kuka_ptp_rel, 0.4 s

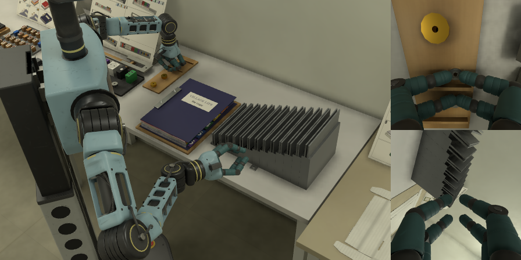R joints -9 64 -44 133 -60 -45 62, 442 -181 170, 96 23 -14, -5 65 76, 9, tips 19 -13 131, 19 13 131, -19 13 131, -19 -13 131. L joints 9 62 -17 70 66 -76 -64, 398 554 1, -1 0 -100, -59 80 0, 8, tips 19 11 109, 19 -13 109, -19 -6 107, -19 7 107. Torso joints 750. Base. Camera 105 -1153 1211, 16 72 -67, 96 -27 -7

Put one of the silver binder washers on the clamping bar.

R: PTP_REL {A1 -0.06, A2 0.05, A3 0.01, A4 0.01, A5 -0.09, A6 -0.02, A7 0.10}
R: GRIP(9.1)
L: PTP_REL {A1 -4.28, A2 4.65, A3 3.06, A4 9.03, A5 2.83, A6 -2.52, A7 5.72}
L: GRIP(0.0)
